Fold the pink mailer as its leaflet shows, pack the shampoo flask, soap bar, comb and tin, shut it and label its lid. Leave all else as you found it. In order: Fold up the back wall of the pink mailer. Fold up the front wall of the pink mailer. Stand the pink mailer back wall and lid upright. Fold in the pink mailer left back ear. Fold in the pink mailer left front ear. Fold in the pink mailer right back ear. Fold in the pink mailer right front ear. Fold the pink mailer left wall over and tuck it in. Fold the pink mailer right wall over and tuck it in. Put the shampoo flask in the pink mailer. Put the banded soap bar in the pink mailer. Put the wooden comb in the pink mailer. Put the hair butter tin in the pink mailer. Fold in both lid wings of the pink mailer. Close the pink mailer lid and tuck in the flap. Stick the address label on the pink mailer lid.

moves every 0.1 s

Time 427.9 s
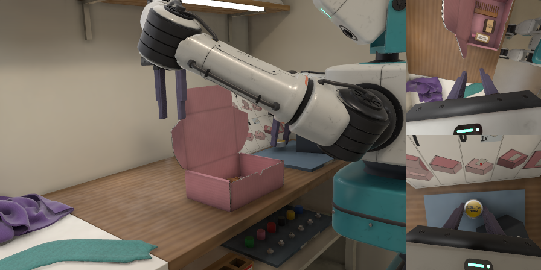C511 R570585608489598518584499555054e639528554 L477533469499600499591500459040e483490398

R484492469
R484490465499499500500
R486489463499498500500
R490488462500497500500
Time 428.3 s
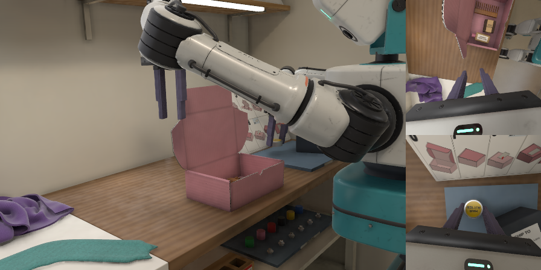C511 R563581592489598518582499557054e640526554 L477533469499600499591500459040e483490398

R492487461500496500500
R493486460499496501500
R493485460499496500500
R493486460500496500500e498492500
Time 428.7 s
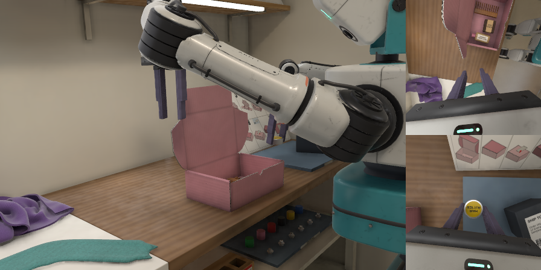C511 R561575577487598518579499561054e642525553 L477533469499600499591500459040e483490398

R491487459500496500500
R490488460499496500500
R487489463499496500500
R483490464500496500500
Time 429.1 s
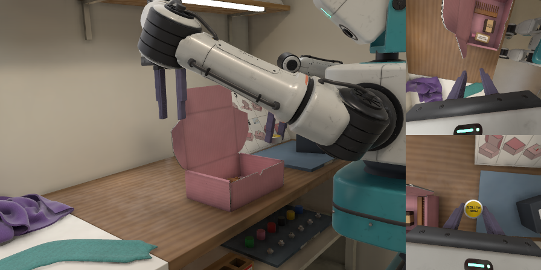C511 R555569557486597517575499566054e638522554 L477533469499600499591500459040e483490398

R480492464500497500500
R477494465499497500500e473492499
R474496467
R473497467500498500500
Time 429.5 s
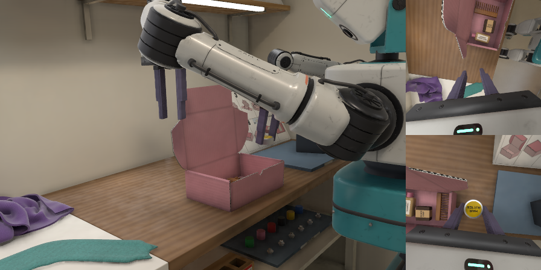C511 R546567544485598516573499568054e626519553 L477533469499600499591500459040e483490398

R472497467500497501500
R471498469500497501500
R471500471
R472501472500499500500e467494488
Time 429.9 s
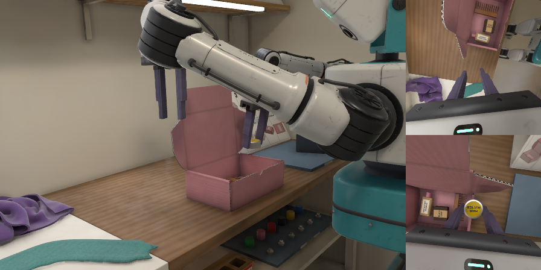C511 R533567530485597516571499571054e610518550 L477533469499600499591500459040e483490398

R472501472
R471501473
R471501475
R471501475
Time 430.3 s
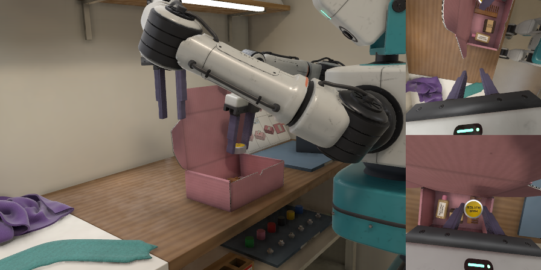C511 R519567517485598516570499571054e595516543 L477533469499600499591500459040e483490399

R472501475
R477501479
R484501485
R492500493
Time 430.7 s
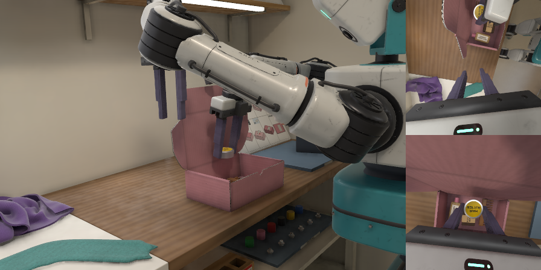C511 R510568509485597516570499571054e584516535 L477533469499600499591500459040e483490399

R498500498
hold
hold
R500506500e501500501
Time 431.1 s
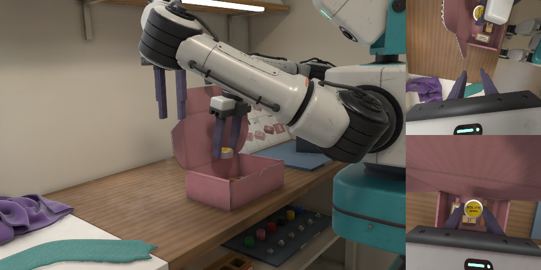C511 R509568508484597516570500571054e584516535 L477533469499600499591500459040e483490399

R500514501
R500522501
R499527501
R499529501
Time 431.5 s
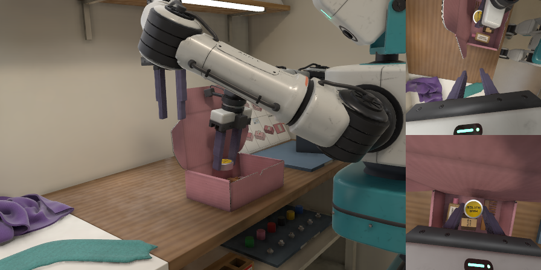C511 R509577509485597516570499571054e584520536 L477533469499600499591500459040e483490398

R499528501
R500523500
R501517500
R501514500
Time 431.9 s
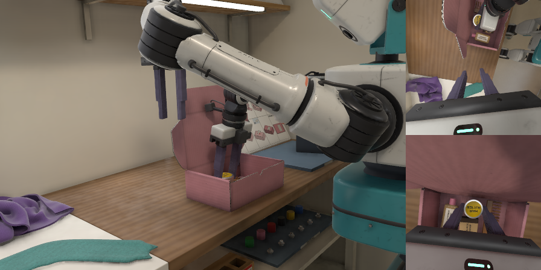C511 R509588509484597516570499571054e584525537 L477533469499600499591500459040e483490398

R500513500e501503501
R500511500
R500508500
hold
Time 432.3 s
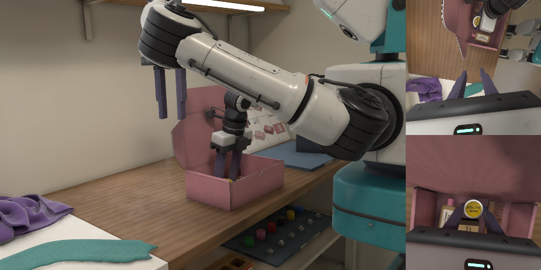C511 R509592509484597516570499571054e584527537 L477533469499600499591500459040e483490398

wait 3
R500500500500500500514
R500500500500500500505
hold
hold
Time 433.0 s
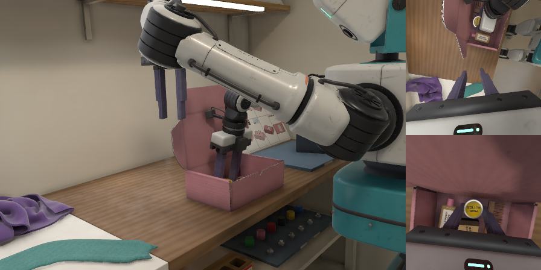C511 R509592509484597516570500571060e584527537 L477533469499600499591500459040e483490398

hold
hold
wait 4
R501492499
R503482498
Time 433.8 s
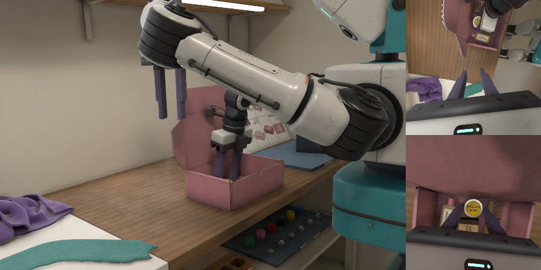C511 R509590509484597516570500571059e584527537 L477533469499600499591500459040e483490398

R504472497
R506467496
R506464497
R507466499500499500503
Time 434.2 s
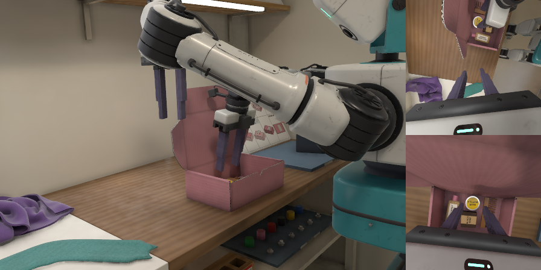C511 R512575507484597516570500571059e585520537 L477533469499600499591500459040e483490398

R508470501499494499500
R509473504499489497495e509485504
R511476508499486497500
R512479510498484497489
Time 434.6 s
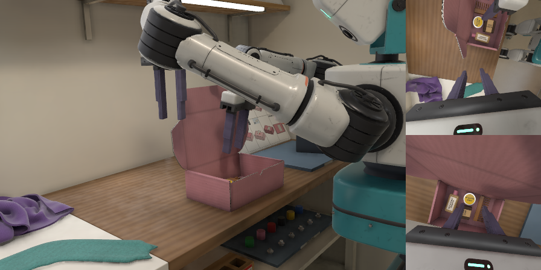C511 R516563510485598512556499583051e589514539 L477533469499600499591500459040e483490398

R513480511498484496500
R513480511499484496497
R512480511499483497500
R512481512499483497500e512488504
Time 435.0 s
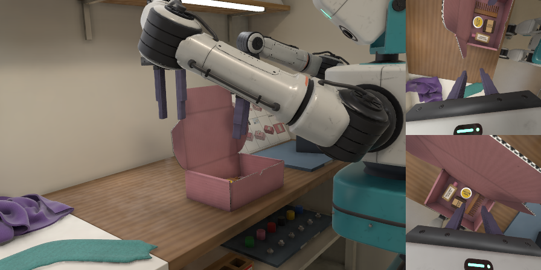C511 R522554515487599506533499594048e594511542 L477533469499600499591500459040e483490398

R511482513498484496500
R510483514498484496495e509487501
R509486515499483497500e510484501
R508487517499483497500e509486500
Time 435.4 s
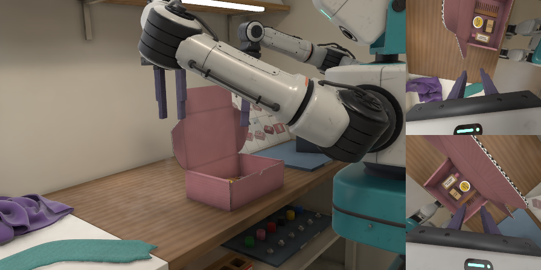C511 R526547521491600500508500600043e599505543 L477533469499600499591500459040e483490398

R507489518499484497500
R505492520499484497495e504492499
R504494521499483497500e504489498
R504494521499483498500e502490497
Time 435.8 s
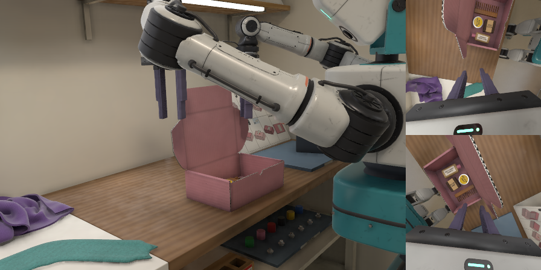C511 R529544530496600496482503598038e601501542 L477533469499600499591500459040e483490398

R504494521499483498500
R503493522500483497495e497493496
R503493522500483497500e496489494
R504494521499483497497e496490493
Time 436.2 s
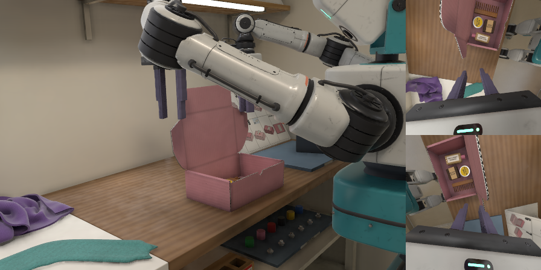C511 R530541540502600494457506590030e600498541 L477533469499600499591501459040e483490398

R503495521499483498500
R502495521500483498500e492495493
R500500517500484498500
R498503512500485500500
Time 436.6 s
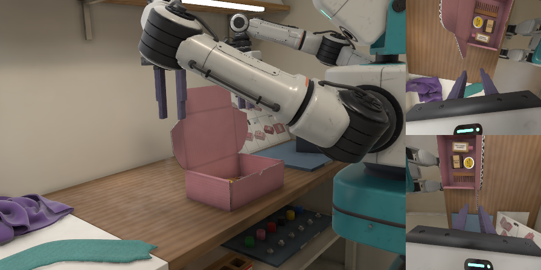C511 R531540548506600494436509577030e597496538 L477533469499600499591500459040e483490399

R497506507500487500500
R497506504500491501503
hold
R500501500500499500500
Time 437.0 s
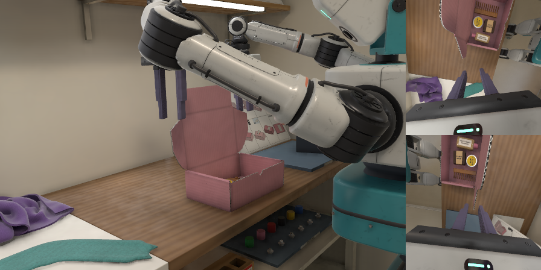C511 R530541549506600494428508569033e596498538 L477533469499600499591500459040e483490399

R500500500
R500500500500500500495
hold
R500500500
R500500500500500500505
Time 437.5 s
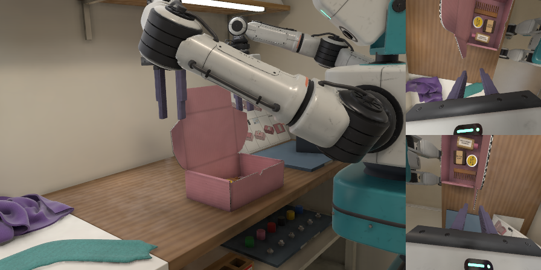C511 R530541549506600494428508569028e596498538 L477533469499600499591500459040e483490399

hold
hold
R500502500
R500505499500500500496
R501508499
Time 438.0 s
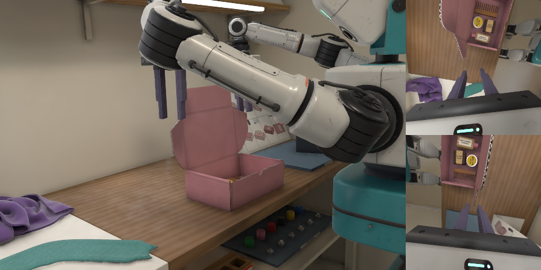C511 R530543549506600494428509569024e596498538 L477533469499600499591500459040e483490398

R501509500500501500497
R501510500
R501510499500501500500
R501508499
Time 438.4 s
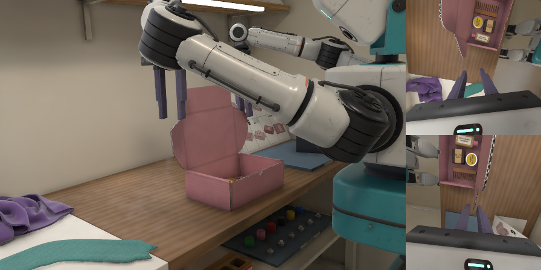C511 R530547549506600494429509570021e597500540 L477533469499600499591500459040e483490398

R501506500
hold
R500501500500500500503
hold
hold
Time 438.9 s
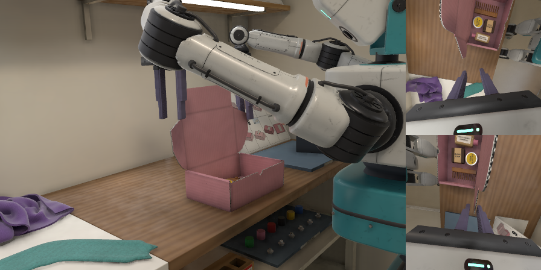C511 R531549549506600494429508570021e598501541 L477533469499600499591500459040e483490398

hold
R500499500500500500503
R500499500500500500496
R500500500
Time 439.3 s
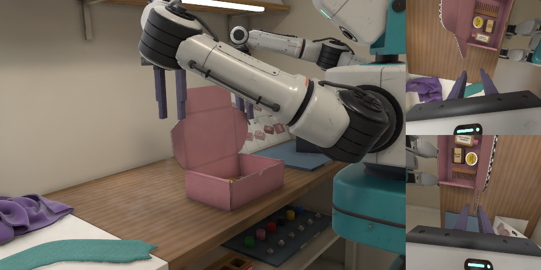C511 R531548549506600494429509570020e598501541 L477533469499600499591500459040e483490398

hold
hold
hold
R500500500500500500480
hold
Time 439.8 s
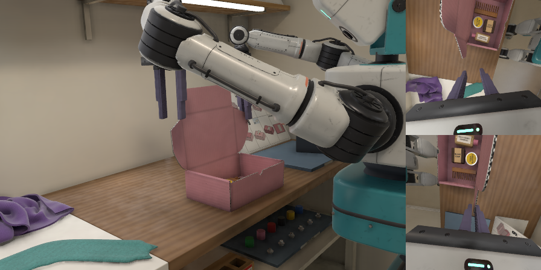C511 R531548549506600494429508570009e598501541 L477533469499600499591500459040e483490399

hold
hold
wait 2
R502500498500504500500e502496500
R503499497500508499500
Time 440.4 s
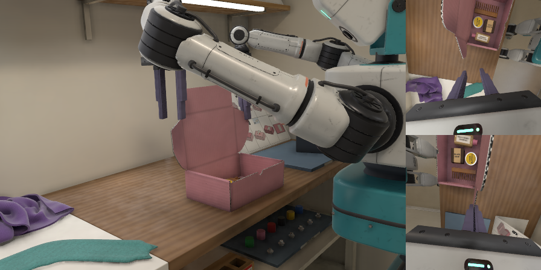C511 R531548549506600494431508572002e599500541 L477533469499600499591500459040e483491399

R504499495500512499500
R505499493501515499500
R505499492501517499500
R505499492501517499500
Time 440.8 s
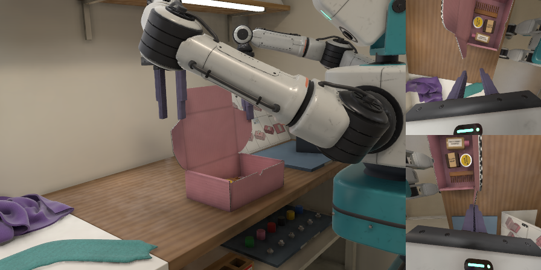C511 R533548546506600494448508585002e601500542 L477533469499600499591500459040e484491399

R504499492501517499500
R503499492500517499500
R503499492500517499500e503495500
R503499491501517499500
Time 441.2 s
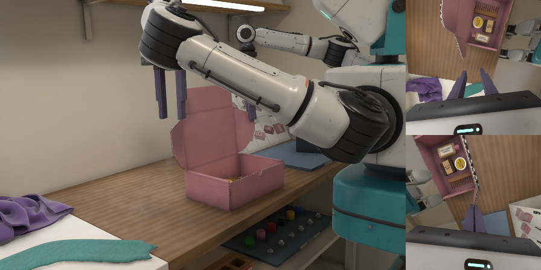C511 R535548543506600494471507595002e603498542 L477533469499600499591500459040e484491399

R502499491501517499500
R501499491501517499500
R501499491501517499500
R501499491501517499500
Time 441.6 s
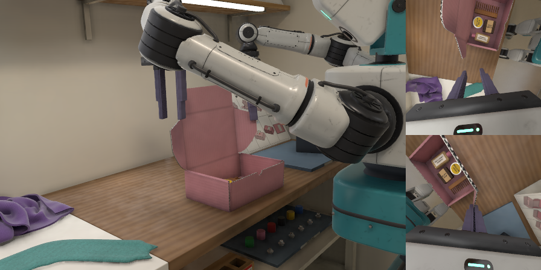C511 R535548539506600495494506600002e605497542 L477533469499600499591500459040e483491399

R500499491500517499500
R499499491500517499500
R498499491501517499500e498493497
R497499491501517499500
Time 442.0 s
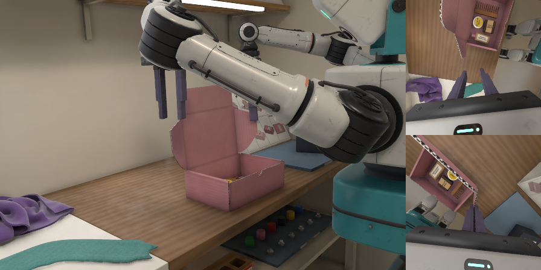C511 R535547534506600494523504597002e604495541 L477533469499600499591500459040e483490398

R497499491501517499500
R497500491501517499500
R496500492501517499500
R496500492501517499500
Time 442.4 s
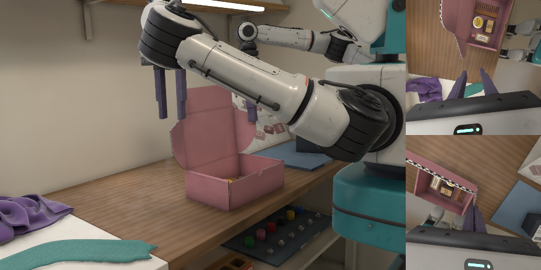C511 R534547531506600494547502588002e603494540 L477533469499600499591500459040e483490398

R495500492501517499500
R495500493501516499500e496494494
R495500494500513499500
R496500496500509499500
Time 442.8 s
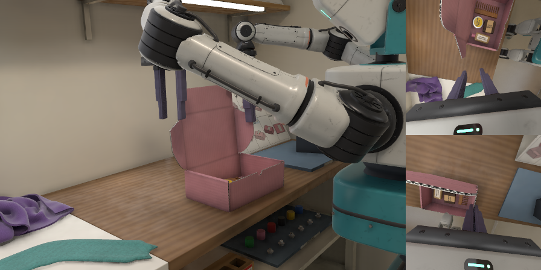C511 R532547528506600494565500576002e601492538 L477533469499600499591500459040e483491398

R498500498500505500500
R500500499
hold
R500500500500500500500
R500500500500501500500
